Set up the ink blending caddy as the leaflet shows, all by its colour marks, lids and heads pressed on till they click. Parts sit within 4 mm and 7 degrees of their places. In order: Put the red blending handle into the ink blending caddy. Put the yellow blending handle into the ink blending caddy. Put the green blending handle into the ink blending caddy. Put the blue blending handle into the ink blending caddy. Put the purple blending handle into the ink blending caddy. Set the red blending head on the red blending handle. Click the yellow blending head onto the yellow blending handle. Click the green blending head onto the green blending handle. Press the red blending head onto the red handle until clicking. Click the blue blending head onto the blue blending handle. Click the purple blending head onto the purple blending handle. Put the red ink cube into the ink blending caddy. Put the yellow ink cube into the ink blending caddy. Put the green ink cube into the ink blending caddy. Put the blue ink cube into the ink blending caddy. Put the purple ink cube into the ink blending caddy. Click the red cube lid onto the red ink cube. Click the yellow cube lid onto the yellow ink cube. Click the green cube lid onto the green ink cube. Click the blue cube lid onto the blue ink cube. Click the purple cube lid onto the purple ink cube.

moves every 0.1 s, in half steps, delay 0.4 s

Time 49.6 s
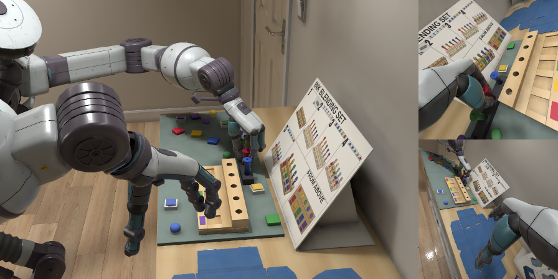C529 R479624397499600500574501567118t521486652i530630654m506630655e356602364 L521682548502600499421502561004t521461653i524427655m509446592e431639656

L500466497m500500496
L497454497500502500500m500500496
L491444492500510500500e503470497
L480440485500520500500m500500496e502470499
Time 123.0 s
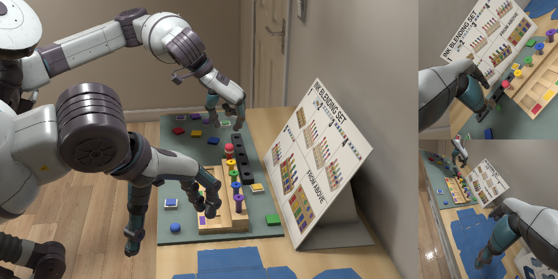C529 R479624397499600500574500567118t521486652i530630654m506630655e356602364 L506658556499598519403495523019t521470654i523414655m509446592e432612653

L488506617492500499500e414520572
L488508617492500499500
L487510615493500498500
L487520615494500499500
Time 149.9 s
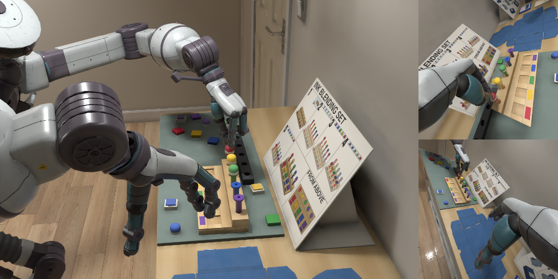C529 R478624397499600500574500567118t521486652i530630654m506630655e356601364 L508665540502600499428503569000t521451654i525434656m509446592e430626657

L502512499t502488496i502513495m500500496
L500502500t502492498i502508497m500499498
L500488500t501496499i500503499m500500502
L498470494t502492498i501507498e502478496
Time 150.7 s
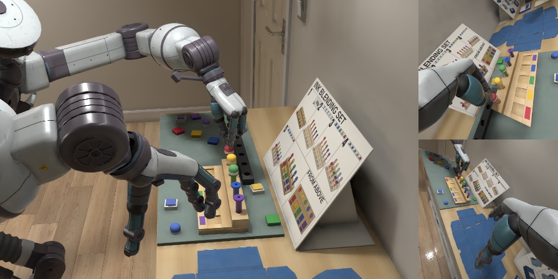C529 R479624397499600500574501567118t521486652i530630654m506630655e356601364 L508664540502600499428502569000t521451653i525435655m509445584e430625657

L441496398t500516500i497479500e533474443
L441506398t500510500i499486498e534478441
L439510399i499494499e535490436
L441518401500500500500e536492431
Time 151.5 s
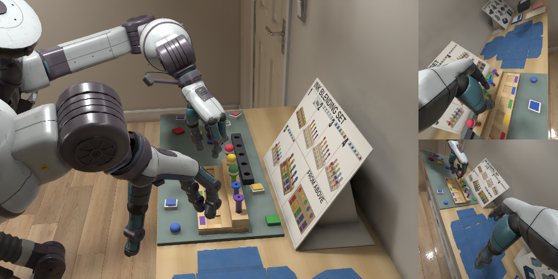C529 R479624397499600500574501567118t521486652i530630654m506630655e356601364 L491656512502600499428502569018t521469653i523415655m508446593e440615641

L456570425
L467572445
L478566464
L490550482
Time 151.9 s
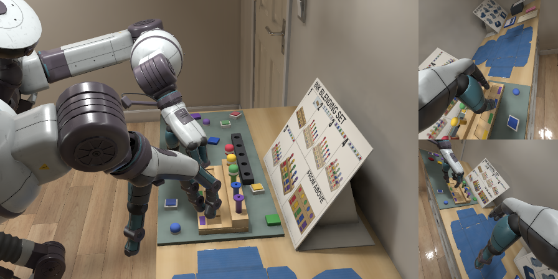C529 R479624397499600500574501567118t521486652i530630654m506630655e356601364 L480663492502600499428502569019t521469653i522414655m508446593e447616626

L495538491
L499524498e502510499
L500516500
hold
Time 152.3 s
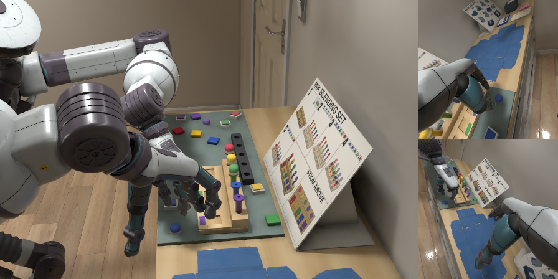C529 R479624397499600500574501567118t521486652i530630654m506630655e356601364 L473676480502600499428502569019t521469653i522414655m508446593e451622615

hold
L500500500
hold
hold
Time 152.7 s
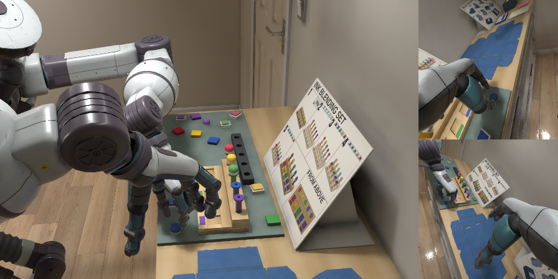C529 R479624397499600500574501567118t521486652i530630654m506630655e356601364 L472682479502600499428502569019t521469653i522414655m508446593e452625614

L500512500
L500524500
L500532500
L500528500
L499522498
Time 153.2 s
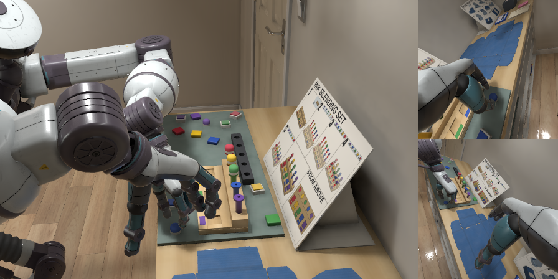C529 R479624397499600500574501567118t521486652i530630654m506630655e356601364 L472683479502600499428502569019t521469653i522414655m508446593e452626614

L499514498
L500506500
hold
Lt500496500i500505500
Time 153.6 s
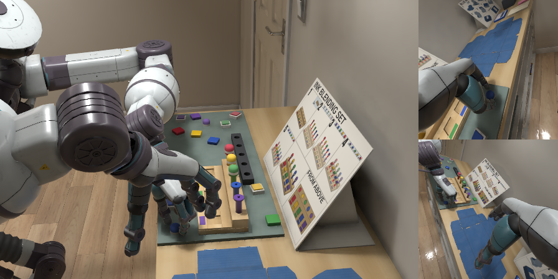C529 R479624397499600500574501567118t521486652i530630654m506630655e356601364 L472688479502600499428502569019t521469653i522414655m508446593e452629614

Lt500495500i501507500
Lt500495500i501507500
Lt500494500i501507500
Lt500494500i501507500
Lt500493499i501507499
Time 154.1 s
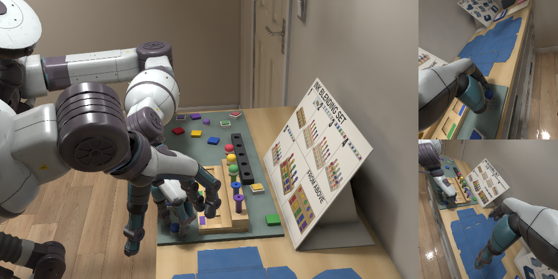C529 R479624397499600500574501567118t521486652i530630654m506630655e356601364 L472689479502600499428502569018t521469653i522415655m508446593e452630614

L503500500i500504498
L503490500t501489497i501507497m501500497
L503474500t502485496i502512496m501501496e498478501
L504452502t501490498i501509498m500500496e498468504
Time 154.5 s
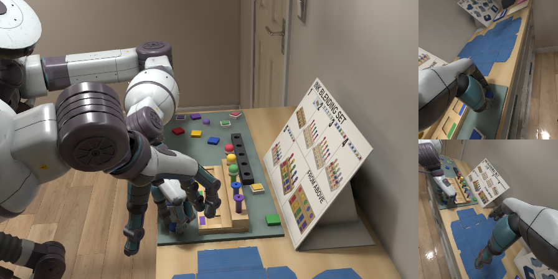C529 R479624397499600500574501567118t521486652i530630654m506630655e356601364 L471689479502600499428502569012t521467654i524424656m508446593e452630614

L514432507t501494499i501507499m500500496e496458508
L528416515m500500496e493452514
L548406523i501507498m500500496e490448519
L563412531m500500496e488456523
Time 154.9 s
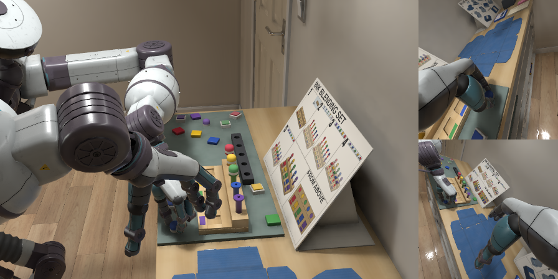C529 R479624397499600500574501567118t521486652i530630654m506630655e356601364 L472687479502600499428502569009t521465653i524424655m509446590e452629614

L577430540e489474525
L591448546m500499498e489482527
L598468548t501492498i501507498m500499498e492496522
L600486552t501491498i501509498m500499498e494508521
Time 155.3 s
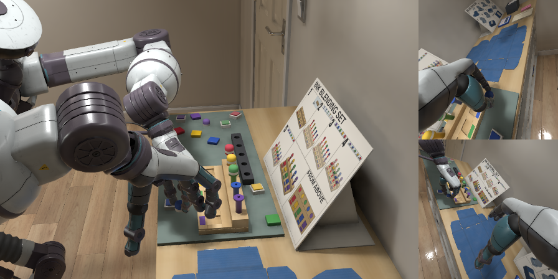C529 R479624397499600500574501567118t521486652i530630654m506630655e356601364 L477671481502600499428502569010t521466654i524424656m509446585e451619616

L590504545t501490497i502510497m500499498e497518515
L571518535t501489497i502511496e499522511
L546524524t501488497i502512496m500500499e499518508
L526524512t501487497m500500499
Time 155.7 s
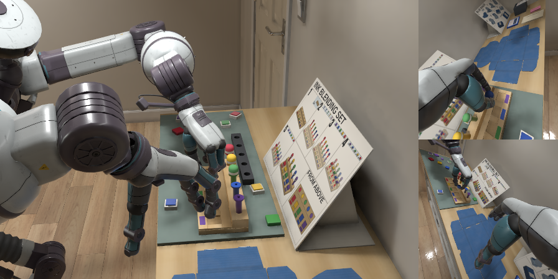C529 R479624397499600500574501567118t521486652i530630654m506630655e356601364 L494660490502600499428502569010t521466654i524424655m509445582e449615621

L511520507
L504518502t502491498i501508498m500500499
L501510502t501494499i500506499
Lm500500501
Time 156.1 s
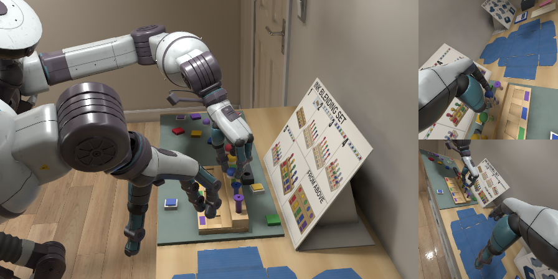C529 R479624397499600500574501567118t521486652i530630654m506630655e356601364 L509663497501600499428502569010t521465653i524425655m509444580e448619623

Lt501494499m500501502
hold
hold
L500504497
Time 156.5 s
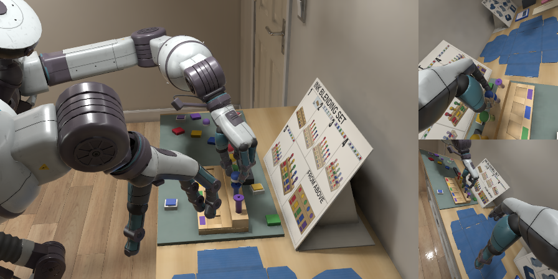C529 R479624397499600500574501567118t521486652i530630654m506630655e356601364 L511666498502600499428502569011t521465653i524424655m509444579e448621624

L502510496500498500500
L502512496
L500510497
hold
Lt501493499i501507498m500500501
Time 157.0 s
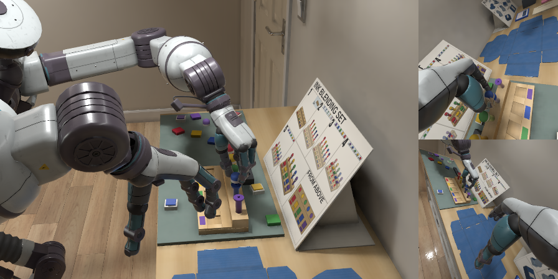C529 R479624397499600500574501567118t521486652i530630654m506630655e356601364 L511667498502600499428502569010t521466653i524424655m509445580e448621624

Lt501491498i501508497m500499500
Lt502490498i502509497m500499499
Lt502489497i502510497
L500506500t502482496i502516495
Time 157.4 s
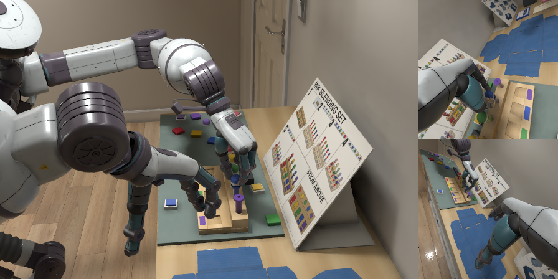C529 R479624397499600500574501567118t521486652i530630654m506630655e356601364 L511668498502600499427502568010t521466653i524424655m509445581e449622623

L500512500t503474492i504524491
L500516500t503473492i504525490
L501518502i505526490m500500499
L501518502t504474492i504526490
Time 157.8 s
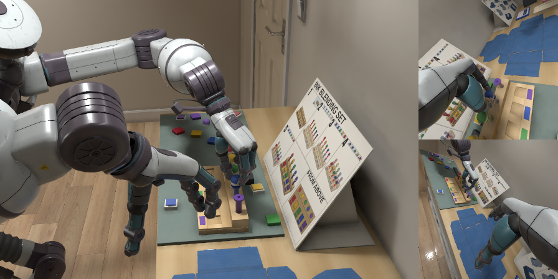C529 R479624397499600500574501567118t521486652i530630654m506630655e356601364 L511668498502600499427502568010t521465653i524425655m509444580e449622623

hold
hold
hold
L503508500
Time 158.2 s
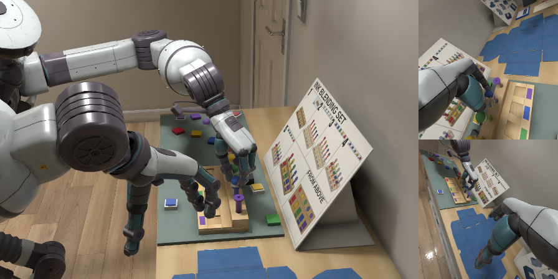C529 R478624397499600500574501567118t521486652i530630654m506630655e356601364 L511669498502600499427502568009t520464653i526425655m509444579e449623623

L503502500t505480495i503519494
Lt502493498i501507498
Lt499500500i500500499
Lt499501500i500500499
Li500499500
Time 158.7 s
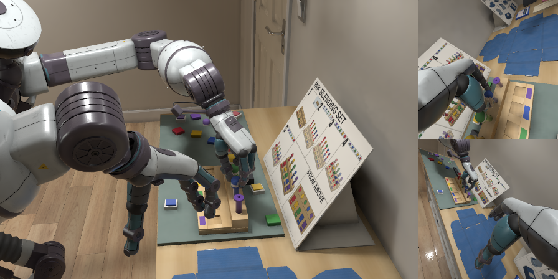C529 R478624397499600500574501567118t521486652i530630654m506630655e356601364 L510669498502600499427502569009t519464653i524425655m509444579e449624623

L500502500t500501500
Lt500502499i499498500
Lt501506500i499492500m500501503
Lt502506500i499491500m500503505
